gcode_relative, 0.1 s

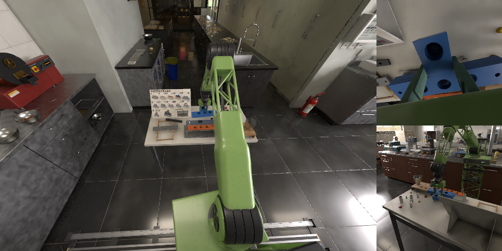R 954 -160 122, 1 0 -100, -6 -100 0, 53. Base. Camera 19 179 938, 68 -13 -72, -19 -98 0

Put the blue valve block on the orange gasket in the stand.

G91 G1 X-16.4 Y7.7 Z13.4 A0.0 B0.0 C-0.4 S39.8
